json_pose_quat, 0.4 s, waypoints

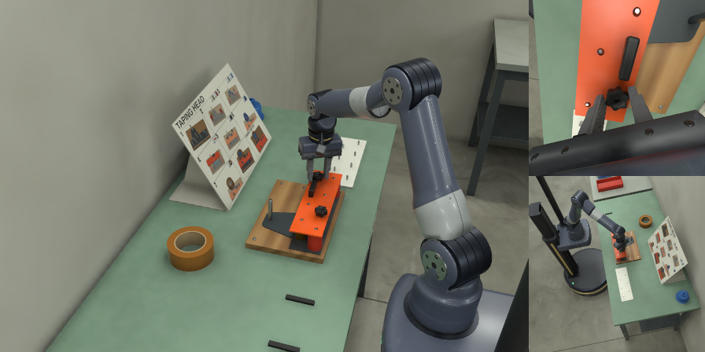R 425 -324 106, 1 0 -100, 87 49 1, 36. Base. Camera 177 914 997, 25 -77 -58, -95 -31 -1
{"arm": {"position": [0.425, -0.324, 0.106], "rotation": [0.005, 0.503, 0.864, 0.005], "gripper": 0.036}, "base": [0.000, 0.000, 0.000]}

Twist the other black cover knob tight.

{"arm": {"position": [0.426, -0.324, 0.106], "rotation": [0.003, 0.088, 0.996, 0.003]}}
